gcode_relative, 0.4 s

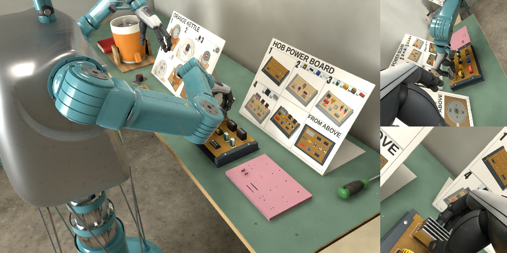R 528 34 72, 0 0 -100, 100 -1 0, 20, tips 15 28 124, 24 64 126, 6 64 125. L 413 284 263, 0 0 -100, -42 91 0, 96, tips 15 12 123, 21 -106 124, 4 -106 125. Base. Camera -37 -891 808, 35 72 -60, 87 -48 -8

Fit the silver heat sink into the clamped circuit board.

T1 G91 G1 X1.2 Y-0.2 Z-2.2 A0.4 B0.4 C0.0 S5.6
